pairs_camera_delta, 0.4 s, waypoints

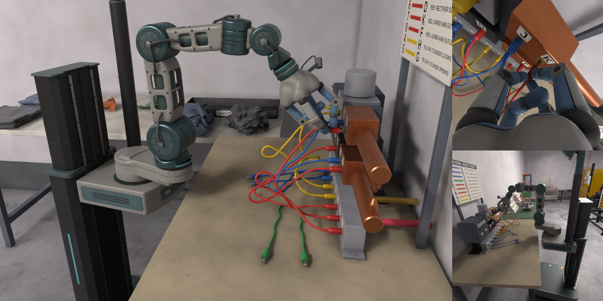R 247 -60 986, 58 79 20, -21 38 -90, 3, tips 0 -12 158, 23 0 157, 0 10 157, 23 0 98. Base. Camera 601, -2 -93 -38

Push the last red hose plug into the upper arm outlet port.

position x=-6 y=-1 z=+1 rotation rx=-0.1 ry=+0.1 rz=-0.1 grip=-3 thumb thumb_x=+0 thumb_y=+9 thumb_z=-4 index index_x=-2 index_y=+0 index_z=-1 middle middle_x=+0 middle_y=-14 middle_z=-8 ring ring_x=+0 ring_y=+0 ring_z=+1 | base forward=+0 left=+0 turn_left=+0.0
